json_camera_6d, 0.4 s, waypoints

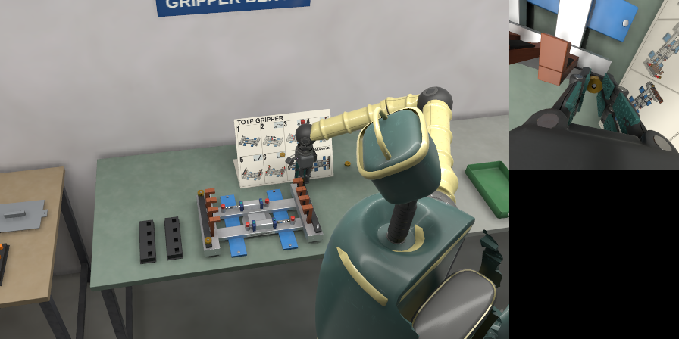R 197 34 2122, -1 73 68, -24 -67 71, 23. Base. Camera 1568, 2 -73 -68
{"arm": {"position": [0.197, 0.034, 2.122], "rotation": [-0.971, 0.156, -0.182, -0.239, -0.665, 0.707], "gripper": 0.023}, "base": [0.000, 0.000, 0.000]}

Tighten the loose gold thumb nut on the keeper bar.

{"arm": {"position": [0.197, 0.035, 2.122], "rotation": [-0.993, 0.074, -0.091, -0.117, -0.679, 0.724], "gripper": 0.035}, "base": [0.000, 0.000, 0.000]}
